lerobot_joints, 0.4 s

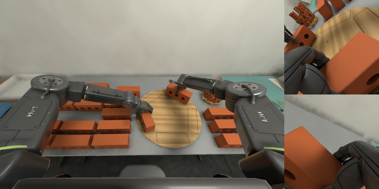R joints 82 33 -114 61 55 -52 87, 673 -302 91, 0 0 -100, 82 -57 0, 54, tips 15 5 105, 17 71 105, 3 71 105, -11 71 102, -23 70 92. L joints 86 25 -118 101 72 -25 10, 451 -23 94, 0 1 -100, -27 96 1, 54, tips 15 -6 105, 17 -72 105, 3 -72 105, -11 -71 102, -23 -70 92. Torso joints 730. Base. Head 0 49. Camera 134 -1 658, 66 0 -76, 0 -100 0
{"right_j1.pos": 82.0, "right_j2.pos": 32.8, "right_j3.pos": -113.5, "right_j4.pos": 61.3, "right_j5.pos": 54.9, "right_j6.pos": -51.8, "right_j7.pos": 87.1, "right_grip.pos": 66, "right_thumb_x.pos": 14.6, "right_thumb_y.pos": 5.2, "right_thumb_z.pos": 104.7, "right_index_x.pos": 17.1, "right_index_y.pos": 71.3, "right_index_z.pos": 105.3, "right_middle_x.pos": 3.2, "right_middle_y.pos": 71.4, "right_middle_z.pos": 105.2, "right_ring_x.pos": -10.8, "right_ring_y.pos": 70.8, "right_ring_z.pos": 102.4, "right_little_x.pos": -23.5, "right_little_y.pos": 70.1, "right_little_z.pos": 91.7, "left_j1.pos": 85.6, "left_j2.pos": 25.2, "left_j3.pos": -117.7, "left_j4.pos": 100.7, "left_j5.pos": 72.3, "left_j6.pos": -25.4, "left_j7.pos": 10.2, "left_grip.pos": 67, "left_thumb_x.pos": 14.5, "left_thumb_y.pos": -5.9, "left_thumb_z.pos": 105.0, "left_index_x.pos": 16.9, "left_index_y.pos": -72.3, "left_index_z.pos": 105.4, "left_middle_x.pos": 2.7, "left_middle_y.pos": -72.0, "left_middle_z.pos": 105.4, "left_ring_x.pos": -10.8, "left_ring_y.pos": -71.3, "left_ring_z.pos": 102.3, "left_little_x.pos": -23.4, "left_little_y.pos": -69.9, "left_little_z.pos": 91.6, "t1.pos": 730.2, "forward.pos": 0.0, "left.pos": 0.0, "turn_left.pos": 0.0, "pan.pos": 0.0, "tilt.pos": 48.8}

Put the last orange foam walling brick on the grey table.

{"right_j1.pos": 90.1, "right_j2.pos": 34.9, "right_j3.pos": -114.6, "right_j4.pos": 74.5, "right_j5.pos": 55.8, "right_j6.pos": -56.7, "right_j7.pos": 86.4, "right_grip.pos": 48, "right_thumb_x.pos": 16.3, "right_thumb_y.pos": 48.7, "right_thumb_z.pos": 92.5, "right_index_x.pos": 16.8, "right_index_y.pos": 47.0, "right_index_z.pos": 100.3, "right_middle_x.pos": 3.3, "right_middle_y.pos": 59.4, "right_middle_z.pos": 102.3, "right_ring_x.pos": -10.6, "right_ring_y.pos": 65.0, "right_ring_z.pos": 101.3, "right_little_x.pos": -22.5, "right_little_y.pos": 67.1, "right_little_z.pos": 91.8, "left_j1.pos": 92.9, "left_j2.pos": 32.7, "left_j3.pos": -110.3, "left_j4.pos": 112.3, "left_j5.pos": 65.0, "left_j6.pos": -38.0, "left_j7.pos": 32.2, "left_grip.pos": 48, "left_thumb_x.pos": 14.8, "left_thumb_y.pos": -48.9, "left_thumb_z.pos": 92.0, "left_index_x.pos": 17.4, "left_index_y.pos": -47.4, "left_index_z.pos": 101.4, "left_middle_x.pos": 3.9, "left_middle_y.pos": -57.3, "left_middle_z.pos": 102.3, "left_ring_x.pos": -10.6, "left_ring_y.pos": -65.1, "left_ring_z.pos": 101.3, "left_little_x.pos": -22.6, "left_little_y.pos": -67.5, "left_little_z.pos": 92.1, "t1.pos": 730.1, "forward.pos": -0.1, "left.pos": 0.1, "turn_left.pos": 0.0, "pan.pos": 0.0, "tilt.pos": 48.8}
